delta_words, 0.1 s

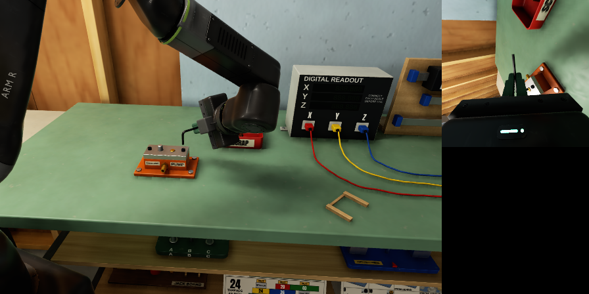R -49 308 643, -53 49 69, 30 87 -39, 4. Camera 415, 1 49 87, 100 -2 0

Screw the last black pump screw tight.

R left 3 tipaway 0 close 4
